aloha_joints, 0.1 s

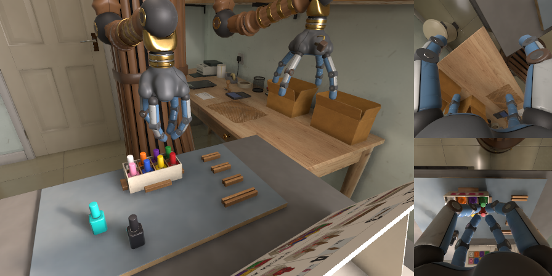R joints 4 -4 -1 107 0 -103 -38, 506 -262 144, 0 0 -100, 82 58 0, 23, tips 0 -21 178, 21 0 179, 0 21 179, -21 0 179. L joints -23 10 24 102 -4 -111 88, 599 222 218, 0 -1 -100, 0 -100 1, 195, tips 0 110 179, 110 0 179, 0 -110 179, -110 0 179. Torso joints 686. Camera 1020 -528 445, -68 54 -49, 61 79 2
[-0.406, 0.180, 0.426, 1.779, -0.072, -1.936, 1.530, 1.00, 0.000, 0.110, 0.179, 0.110, 0.000, 0.179, 0.000, -0.110, 0.179, -0.110, 0.000, 0.179, 0.071, -0.069, -0.023, 1.868, -0.006, -1.792, -0.664, 0.12, 0.000, -0.021, 0.178, 0.021, 0.000, 0.179, 0.000, 0.021, 0.179, -0.021, 0.000, 0.179, 0.686]

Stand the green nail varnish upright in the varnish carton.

[-0.406, 0.180, 0.426, 1.779, -0.072, -1.936, 1.530, 1.00, 0.000, 0.110, 0.179, 0.110, 0.000, 0.179, 0.000, -0.110, 0.179, -0.110, 0.000, 0.179, 0.077, -0.062, -0.015, 1.906, -0.005, -1.841, -0.678, 0.25, 0.000, -0.037, 0.178, 0.037, 0.000, 0.179, 0.000, 0.037, 0.179, -0.037, 0.000, 0.179, 0.686]
